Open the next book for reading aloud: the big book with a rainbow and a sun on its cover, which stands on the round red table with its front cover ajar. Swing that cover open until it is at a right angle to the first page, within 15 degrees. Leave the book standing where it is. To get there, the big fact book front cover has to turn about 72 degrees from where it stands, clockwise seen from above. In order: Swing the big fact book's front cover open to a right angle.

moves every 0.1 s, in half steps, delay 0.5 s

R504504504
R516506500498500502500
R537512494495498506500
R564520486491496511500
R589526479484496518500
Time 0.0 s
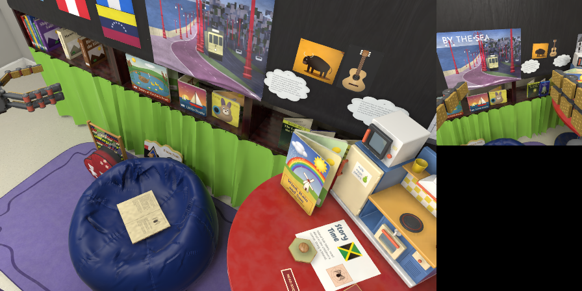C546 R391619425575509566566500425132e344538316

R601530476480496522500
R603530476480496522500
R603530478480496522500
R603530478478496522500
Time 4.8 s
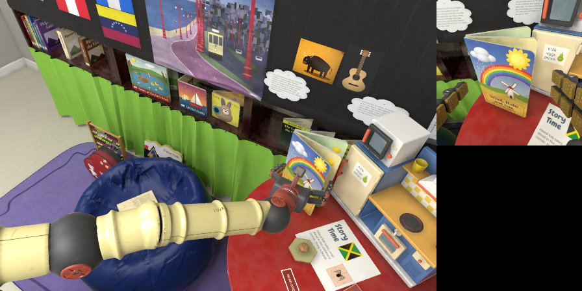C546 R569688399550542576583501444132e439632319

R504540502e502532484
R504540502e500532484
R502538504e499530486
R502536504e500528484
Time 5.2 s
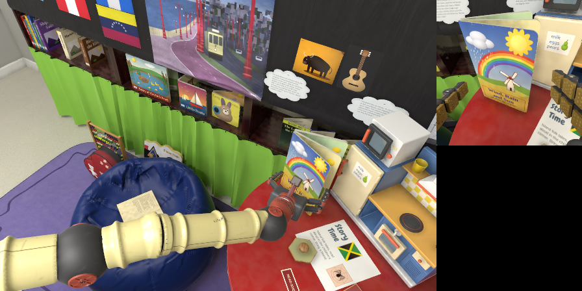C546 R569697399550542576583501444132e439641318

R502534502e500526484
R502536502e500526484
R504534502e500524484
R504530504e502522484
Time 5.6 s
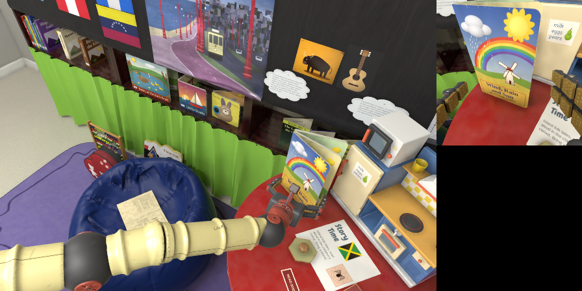C546 R569705399550542576583501444132e439650318

R502526502e500518484
R502528502e500518484
R504524502e500516484
R504524502e500514484
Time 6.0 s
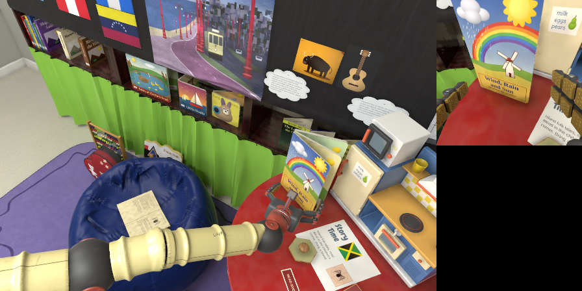C546 R569712399550542576583501444132e438656318

R502522502e500512484
R502520502e500512484
R502520504e499514486
R502522504e499514486
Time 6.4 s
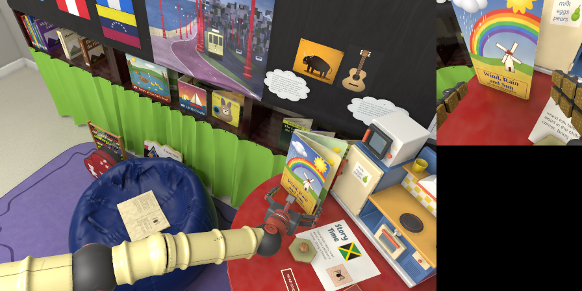C546 R569717399550542576583501444132e439662318

R502524502e499512486
Re500508484
Re500504484
Re499500486
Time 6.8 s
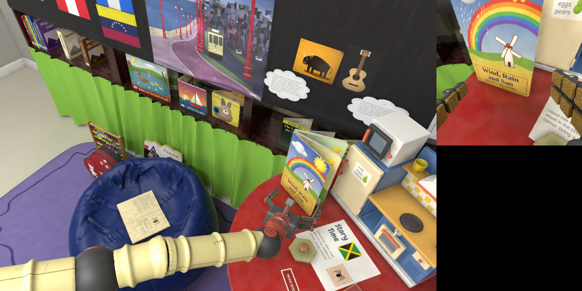C546 R569720399550542576583501444132e439665318

hold
hold
R511514513
R520520522
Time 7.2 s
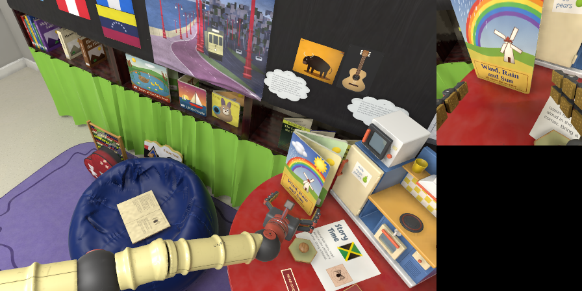C546 R569723399550542576583501444132e438669318

R527526531
R532524537
R532522541
R530520543
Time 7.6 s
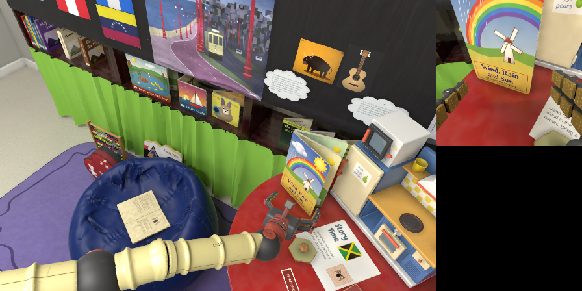C546 R569723399550542576583501444132e438669318

R524516543
R520512540
R517508532
R509506525
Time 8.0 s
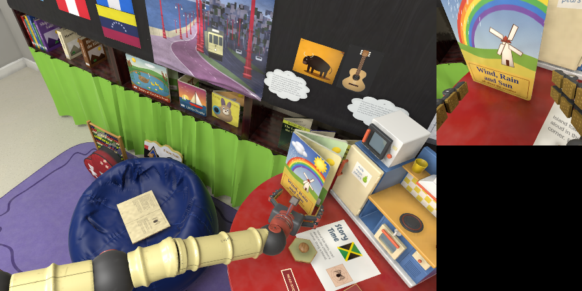C546 R574727406550542576583501445132e443677322

R496504518
R485502511500500500500
R476502500498500502500
R471504489496500502500
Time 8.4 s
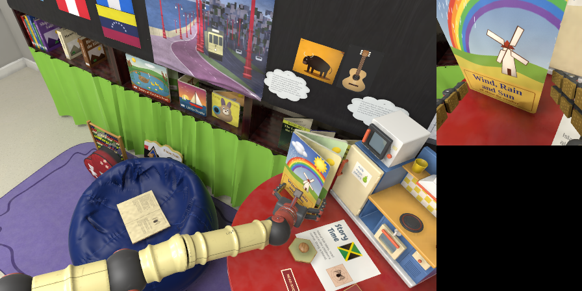C546 R579730415550543576583501445132e448688328

R461504484494500503500
R453502483493498505500
R441500484491498505500
R433502485491500507500
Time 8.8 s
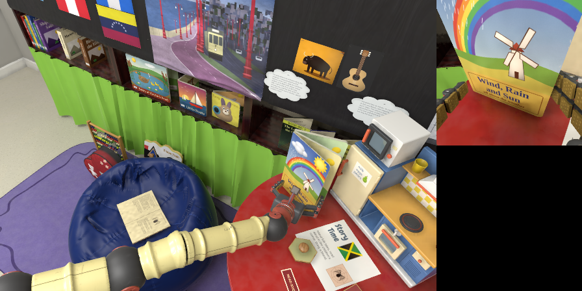C546 R576729416550543575583501444132e446684328

R428502493491500507500
R428502499489500507500
R429504509489500507500
R430502515489500507500
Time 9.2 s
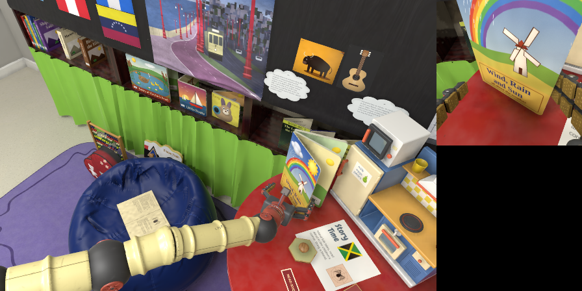C546 R565729412549547574583500444132e439670326

R429502521491498509500
R431500525491498507500
R437504530491500507500
R444502534491500507500
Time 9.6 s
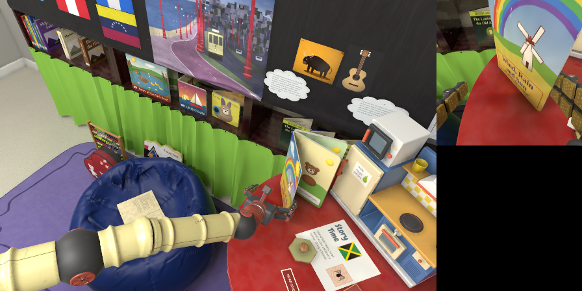C546 R551728410548552570582500443132e430658325

R454502534491500505500
R465502531493498505500
R477502524496498504500
R486502517
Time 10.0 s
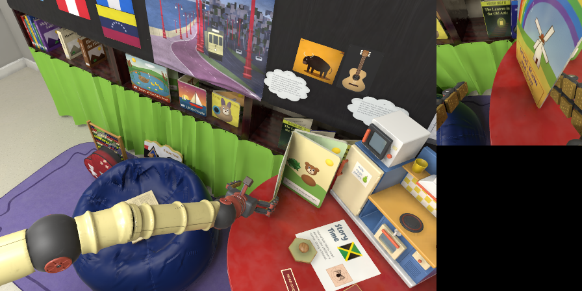C546 R535727414546558567582500443132e421647327

R493504509498500502500
hold
hold
R504504502
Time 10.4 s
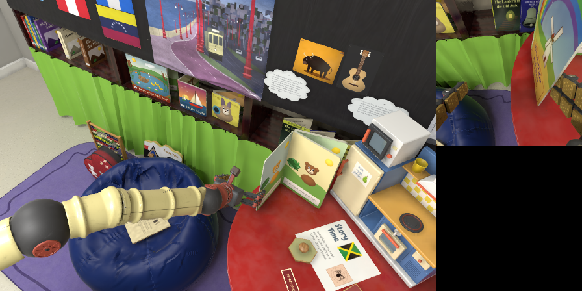C546 R525727421544563564582501443132e416639331

hold
hold
R504506504
R505508507
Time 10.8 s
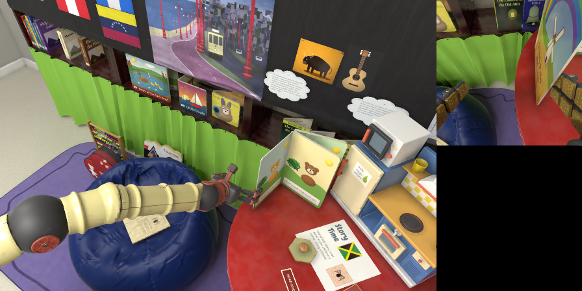C546 R524727422544564564582501443132e416638332

hold
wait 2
R501498488
R501494474
R492482457
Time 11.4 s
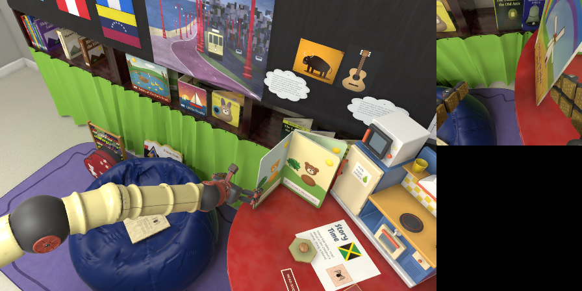C546 R525727422543564564582501443132e416638332

R483474448
R474462443
R466454440
R464448440
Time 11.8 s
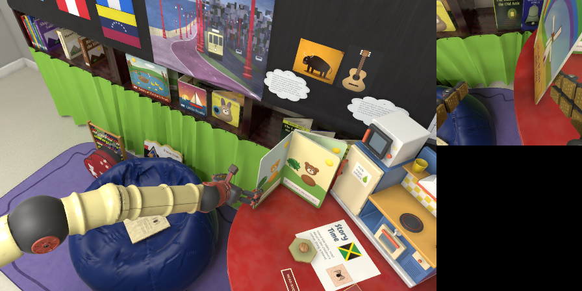C546 R524726419544563564582501443132e415637330

R465446448
R474456461
R485468474
R493486489
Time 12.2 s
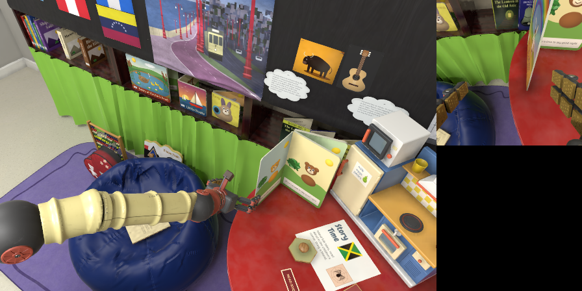C546 R520719408544563564582501443132e410631324

hold
hold
hold
hold
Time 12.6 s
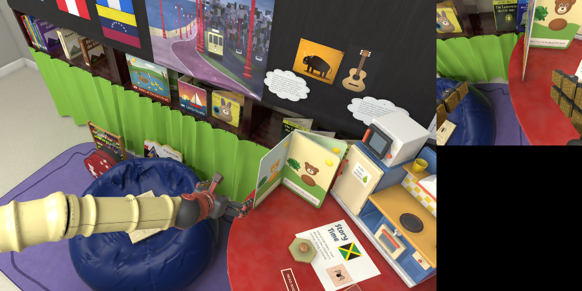C546 R512708397544563564582501443132e401620315

hold
hold
hold
hold
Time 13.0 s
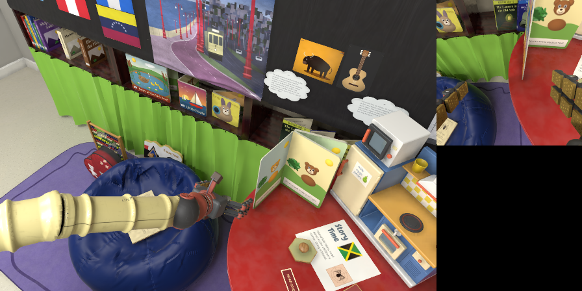C546 R512706396544564564582501443132e399617314

hold
hold
hold
hold
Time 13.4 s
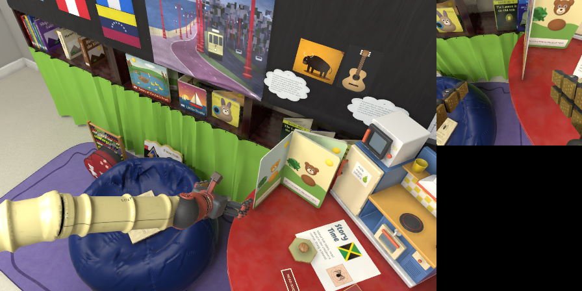C546 R512706396544564564582501443132e399617314

hold
hold
hold
hold
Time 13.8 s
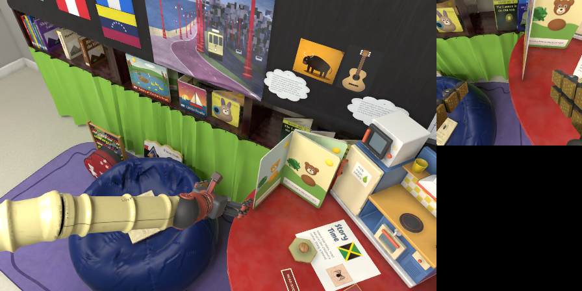C546 R512706396543564564582501443132e399617314

done
